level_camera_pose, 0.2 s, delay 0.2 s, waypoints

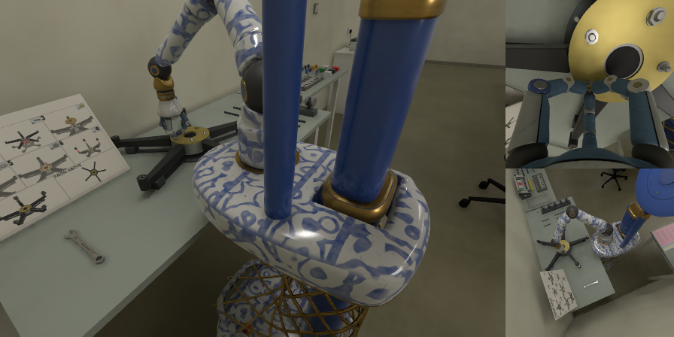R -314 433 874, 0 100 0, 89 0 -45, 9, tips 0 -13 131, 11 5 131, -10 6 131. Base. Camera 1296, -2 56 83, 100 3 0
R422608468500600500589500455009t500500500i500500500m500500500 B500500500

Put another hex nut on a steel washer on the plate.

R421610468500600501589500454000t500502499i497498497m504498498 B500499500
